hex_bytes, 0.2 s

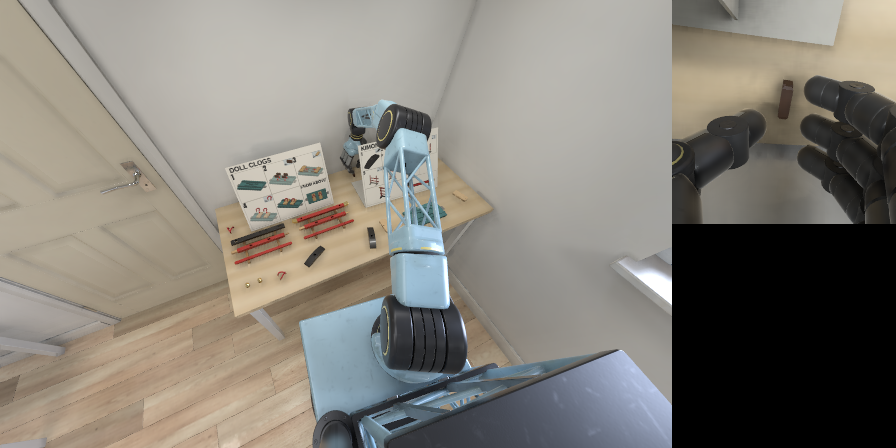R 98 843 997, -1 100 2, -91 0 -41, 25, tips 0 -26 176, 30 23 178, 0 23 178, -30 23 178. Base. Camera 907, 0 81 59, 100 0 0

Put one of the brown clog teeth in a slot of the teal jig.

806805834800800800D4A800800800800800800800800800800800800800800800
